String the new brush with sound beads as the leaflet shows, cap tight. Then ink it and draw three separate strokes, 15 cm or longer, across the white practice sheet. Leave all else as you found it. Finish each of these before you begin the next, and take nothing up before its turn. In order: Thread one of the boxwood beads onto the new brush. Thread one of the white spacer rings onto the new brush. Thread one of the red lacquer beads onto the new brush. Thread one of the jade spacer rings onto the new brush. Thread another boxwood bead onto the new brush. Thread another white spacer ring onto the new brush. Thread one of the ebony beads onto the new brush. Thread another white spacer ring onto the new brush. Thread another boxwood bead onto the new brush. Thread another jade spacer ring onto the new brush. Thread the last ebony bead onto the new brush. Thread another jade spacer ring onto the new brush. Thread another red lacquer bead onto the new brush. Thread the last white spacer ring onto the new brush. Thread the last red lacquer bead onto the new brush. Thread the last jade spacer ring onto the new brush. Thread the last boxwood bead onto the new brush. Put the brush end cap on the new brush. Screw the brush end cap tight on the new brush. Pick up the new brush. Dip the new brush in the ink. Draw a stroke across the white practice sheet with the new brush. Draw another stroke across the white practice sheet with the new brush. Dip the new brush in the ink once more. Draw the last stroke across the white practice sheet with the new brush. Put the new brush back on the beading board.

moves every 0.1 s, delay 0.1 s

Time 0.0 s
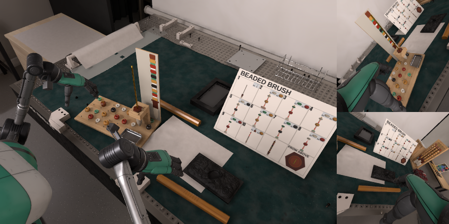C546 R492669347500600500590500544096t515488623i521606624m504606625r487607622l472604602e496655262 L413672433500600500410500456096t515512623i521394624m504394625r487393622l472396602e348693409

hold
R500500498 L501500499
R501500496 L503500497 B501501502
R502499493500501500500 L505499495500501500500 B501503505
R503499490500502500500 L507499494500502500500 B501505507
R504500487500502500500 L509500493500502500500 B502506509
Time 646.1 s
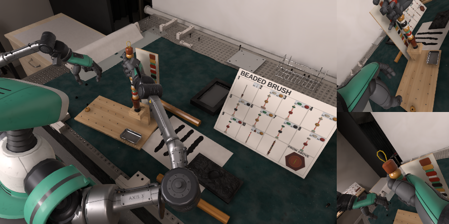C546 R453641444412527539539493592000t553584579i521546576m506539566r491535562l472589609e509648323 L415669460500600500407500464056t515489624i524418625m506418625r490460566l479461559e314652452

Rt497502498r499502496
Rr499502496
hold
Rr501503496
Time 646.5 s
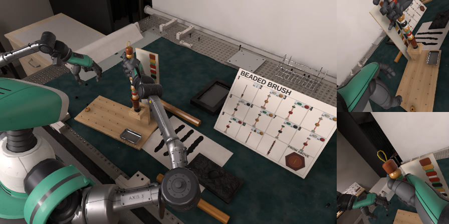C546 R452641444412527539539493592000t552584579i521546576m506539566r490535562l472589609e509648323 L415669460500600500407500464056t515489624i524418625m506418625r490460566l479461559e314652452

Rt498503497
Rt498502498
Rt498502499
Rr500503497
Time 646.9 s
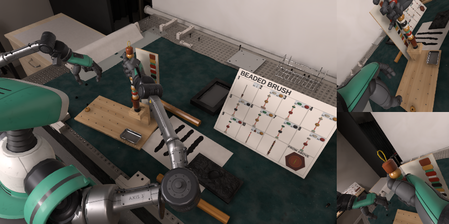C546 R453641444412528539539494592000t553584578i521546576m506539565r491535561l472589609e509648323 L415669460500600500407500464056t515489624i524418625m506418625r490460566l479461559e314652452

R500500500r499503497
R501502501r499503497
R501505501t497502499
R501507500t497502498r500503496
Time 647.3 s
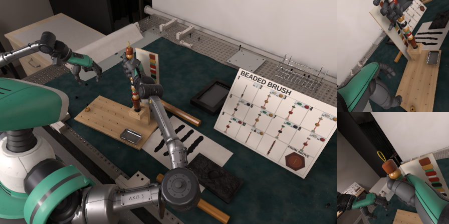C546 R453643445412527539539494592000t552584580i521546576m506539565r490535561l472589609e509648323 L415669460500600500407500464056t515489624i524418625m506418625r490460566l479461559e314652452

R501507500
R500506500
R499506499
R499506499
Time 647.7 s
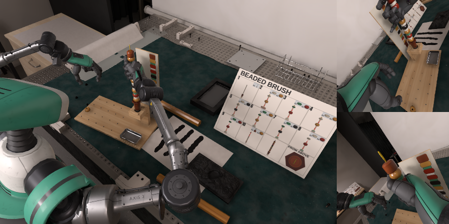C546 R453645445412527539539494592000t552584579i521546576m506539565r490535561l472589609e509650323 L415669460500600500407500464056t515489624i524418625m506418625r490460566l479461559e314652452

R500507499r500503497
R500511499t498502499
R499515498r500503497
R499519500t496504497r500503497
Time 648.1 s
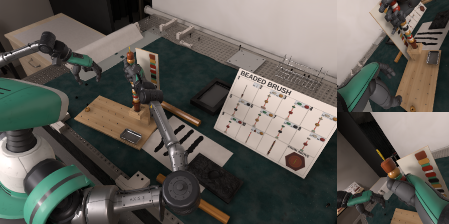C546 R453648444413528540539492592000t556581582i521547576m507538567r490534564l472589609e509651322 L415668460500600500407500464056t515489624i524418625m506418625r490460566l478461559e314652452

R500523502t494505496r500502496
R501525503r500502496
R502527504t493505497
R503528505r500502495
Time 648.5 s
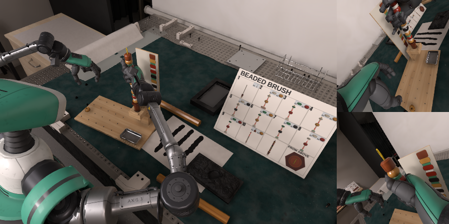C546 R452648443414531541540489591000t557581581i521546576m507537567r491534566l472589609e509650322 L414668459500600500407501464056t515489624i524418625m506418625r490460566l478461559e314652452

R503529505r500501495
R504503504500500500500r500501493 L504502504
Rr500501493
hold
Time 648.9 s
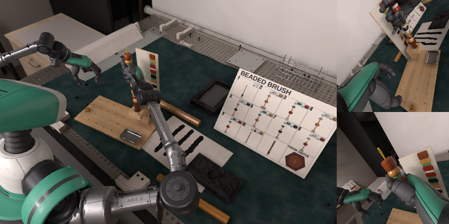C546 R453649444415533541540489591000t553584580i521546576m506539565r491533563l472589609e509649322 L415669460500600500407500464056t515489624i524418625m506418625r490460566l479461559e314653452

hold
R499497498501500501500
hold
hold
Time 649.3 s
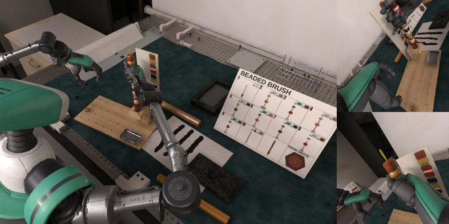C546 R453649444414530541540490591000t552584580i521546576m506539565r490532564l472589609e509650322 L415669460500600500407500464056t515489624i524418625m506418625r490460566l478461559e314652452

hold
hold
hold
hold
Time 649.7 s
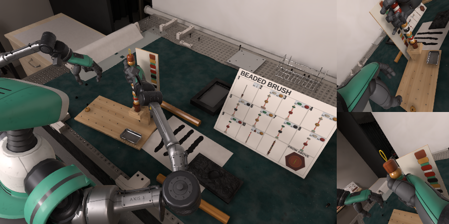C546 R453649445414530541540490591000t552584580i521546576m506538565r491532563l472589609e509650322 L416669460500600500407500464056t515489624i524418625m506418625r490460566l479461559e314652452

hold
hold
hold
hold
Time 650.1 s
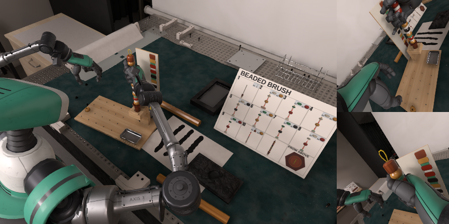C546 R453649445414530541540490591000t553584580i521546576m506538565r491532563l472589609e509650322 L416669460500600500407500464056t515489624i524418625m506418625r490460566l479461559e314652452

hold
hold
hold
hold
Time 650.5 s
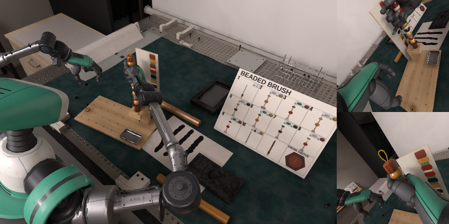C546 R453649445414530541540490591000t553584580i521546576m506538565r491532563l472589609e509651322 L415669460500600500407500464056t515489624i524418625m506418625r490460566l479461559e314652452

hold
hold
hold
hold
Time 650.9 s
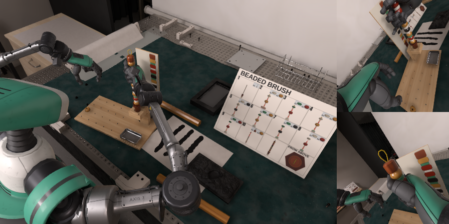C546 R453649445414530541540490591000t552584580i521546576m506538565r491532563l472589609e509650322 L416669460500600500407500464056t515489624i524418625m506418625r490460566l479461559e314652452

hold
hold
hold
hold
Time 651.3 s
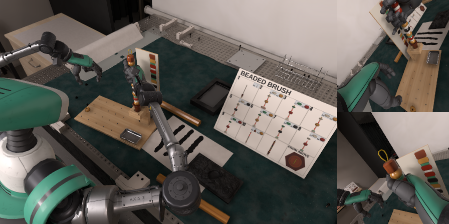C546 R453649445414530541540490591000t553583580i521546576m506538566r491532563l472589609e509650322 L416669460500600500407500464056t515489624i524418625m506418625r490460566l479461559e314652452

hold
hold
hold
hold
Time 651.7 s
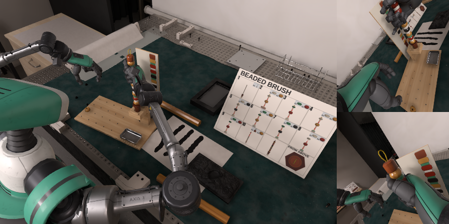C546 R453649445414530541540490591000t552584580i521546576m506539565r491532563l472589609e509651322 L416669460500600500407500464056t515489624i524418625m506418625r490460566l479461559e314652452

hold
hold
hold
hold
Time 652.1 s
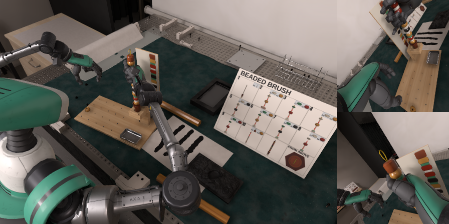C546 R453649445414530541540490591000t552584580i521546576m506539565r491532562l472589609e509651322 L416669460500600500407500464056t515489624i524418625m506418625r490460566l479461559e314652452

hold
hold
hold
hold
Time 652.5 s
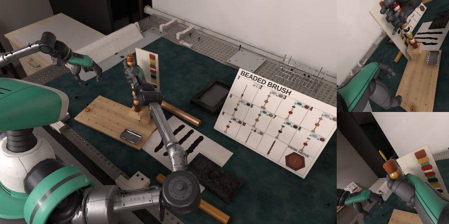C546 R453649445414530541540490591000t553583580i521546576m506538566r491532563l472589609e509650322 L415669460500600500407500464056t515489624i524418625m506418625r490460566l479461559e314652452

hold
hold
hold
hold
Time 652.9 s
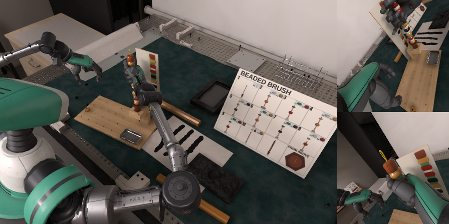C546 R453649445414530541540490591000t553583580i521546576m506538565r491532563l472589609e509651322 L416669460500600500407500464056t515489624i524418625m506418625r490460566l479461559e314652452

hold
hold
hold
hold
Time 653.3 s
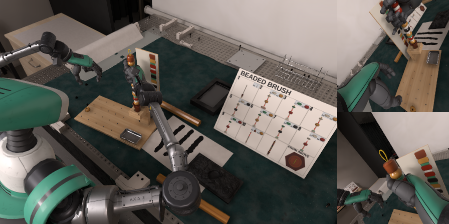C546 R453649445414530541540490591000t553583580i521546576m506538566r491532563l472589609e509650322 L416669460500600500407500464056t515489624i524418625m506418625r490460566l479461559e314652452

hold
hold
hold
hold
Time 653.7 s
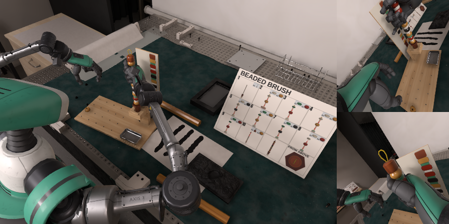C546 R453649445414530541540490591000t553584580i521546576m506538566r491532563l472589609e509650322 L416669460500600500407500464056t515489624i524418625m506418625r490460566l479461559e314652452

hold
hold
hold
hold
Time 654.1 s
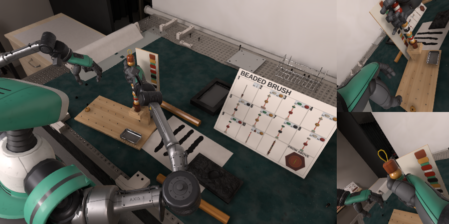C546 R453649445414530541540490591000t553584580i521546575m506538566r491532563l472589609e509651322 L416669460500600500407500464056t515489624i524418625m506418625r490460566l479461559e314652452

hold
hold
hold
hold
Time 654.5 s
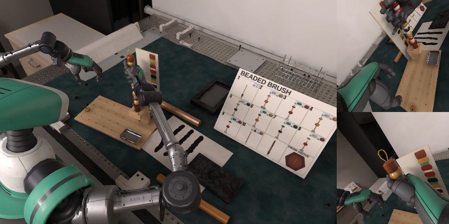C546 R453649445414530541540490591000t553583580i521546575m506538566r491532563l472589609e509650322 L416669460500600500407500464056t515489624i524418625m506418625r490460566l479461559e314652452

hold
hold
hold
hold
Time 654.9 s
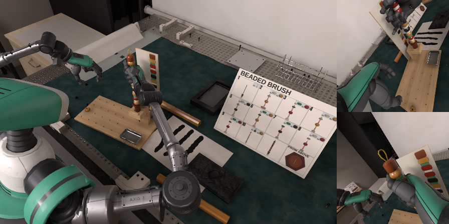C546 R453649445414530541540490591000t553583580i521546576m506538566r491532563l472589609e509651322 L416669460500600500407500464056t515489624i524418625m506418625r490460566l479461559e314652452

hold
hold
hold
hold
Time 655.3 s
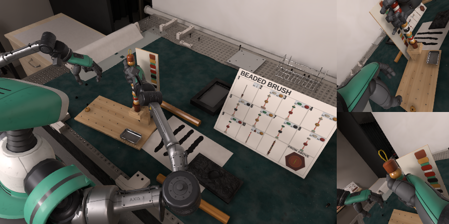C546 R453649445414530541540490591000t553584580i521546576m506539565r491532563l472589609e509650322 L416669460500600500407500464056t515489624i524418625m506418625r490460566l479461559e314652452

hold
hold
hold
hold
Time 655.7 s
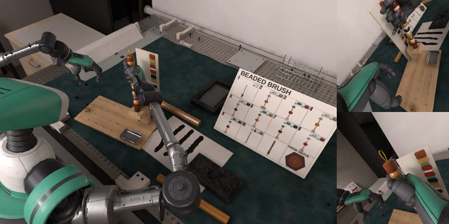C546 R453649445414530541540490591000t553584580i521546576m506539565r491532563l472589609e509650322 L415669460500600500407500464056t515489624i524418625m506418625r490460566l479461559e314652452

hold
hold
hold
hold
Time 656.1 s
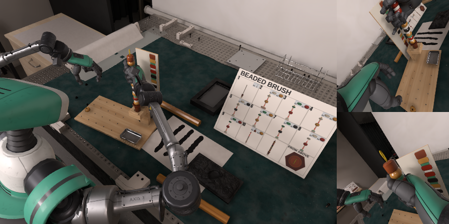C546 R453649445414530541540490591000t552584580i521546576m506539565r491532562l472589609e509650322 L416669460500600500407500464056t515489624i524418625m506418625r490460566l479461559e314652452

hold
hold
hold
hold
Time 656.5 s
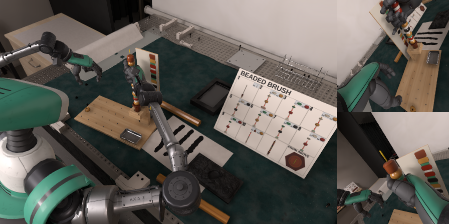C546 R453649445414530541540490591000t553583580i521546576m506538566r491532562l472589609e509651322 L416669460500600500407500464056t515489624i524418625m506418625r490460566l479461559e314652452

hold
hold
hold
hold
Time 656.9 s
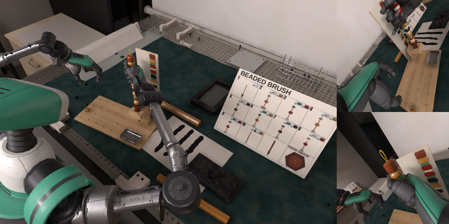C546 R453649445414530541540490591000t552584580i521546575m506539566r491532562l472589609e509650322 L416669460500600500407500464056t515489624i524418625m506418625r490460566l479461559e314652452

hold
hold
hold
hold
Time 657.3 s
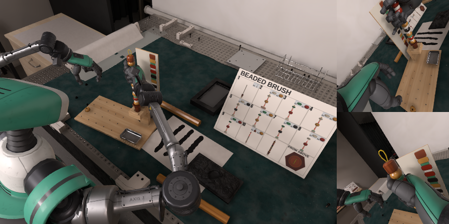C546 R453649445414530541540490591000t552584580i521546575m506538566r491532563l472589609e509650322 L416669460500600500407500464056t515489624i524418625m506418625r490460566l479461559e314652452

hold
hold
hold
hold
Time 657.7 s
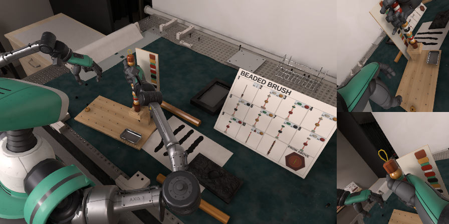C546 R453649445414530541540490591000t553584580i521546576m506539566r491532563l472589609e509651322 L416669460500600500407500464056t515489624i524418625m506418625r490460566l479461559e314652452

hold
hold
hold
hold
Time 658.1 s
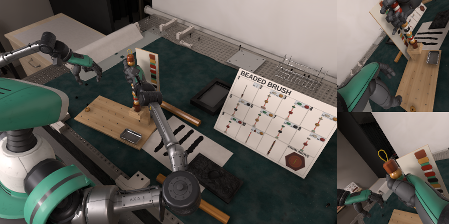C546 R453649445414530541540490591000t553584580i521546576m506539566r491532563l472589609e509651322 L415669460500600500407500464056t515489624i524418625m506418625r490460566l479461559e314652452

hold
hold
hold
hold
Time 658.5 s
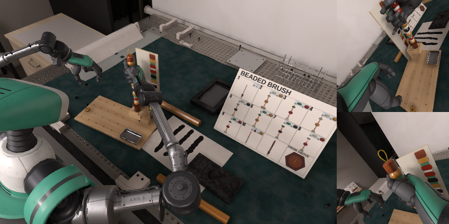C546 R453649445414530541540490591000t553583580i521546576m506538566r491532564l472589609e509651322 L416669460500600500407500464056t515489624i524418625m506418625r490460566l478461559e314652452

hold
R499499499500499500500
R497498498500499501500
R496498498499499502500
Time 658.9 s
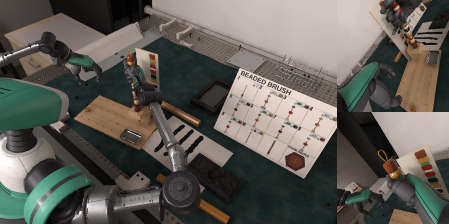C546 R453649444413528541540491591000t552584580i521546576m506539565r491532563l472589609e510651322 L416669460500600500407500464056t515489624i524418625m506418625r490460566l479461559e314652452

R496498499499500502500
R497501501499502501500
R498503502500505500500
R497503503500507500500e491460496 Le500500500
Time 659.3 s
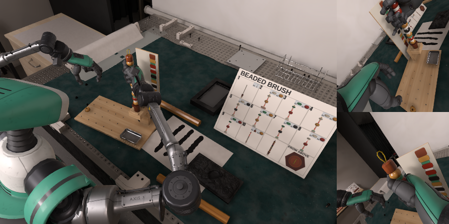C546 R452649445414527543542492590000t552584580i521546575m506539565r491533562l472589609e509648322 L416669460500600500407500464056t515489624i524418625m506418625r490460566l479461559e314652452

R498502502500507500500
R495503502499507501500
R501504501499508501500
R506502501500509500500e462438502
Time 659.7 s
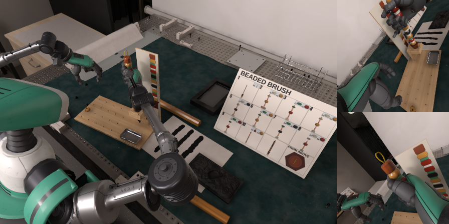C546 R452651446419527553553492585000t551584580i521546575m506540565r491533562l472589609e500623322 L415669460500600500407500464056t515489624i524418625m506418625r490460566l479461559e314652452

R506503501500509500500
R503503502499509500500
R503502502499508500500e476475506
R501502502500508500500e480481506
